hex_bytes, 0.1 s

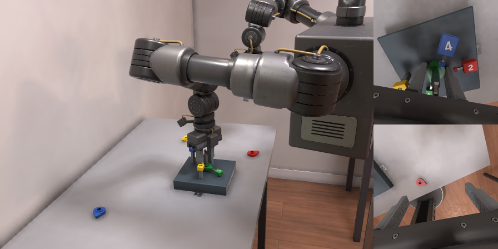R 224 412 1293, 0 100 0, 52 0 85, 110. L 32 570 1055, 0 100 0, 73 0 68, 34. Camera 626, -2 38 93, 100 5 0

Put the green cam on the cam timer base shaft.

8008008008008008000007F68017FC8008008008D7
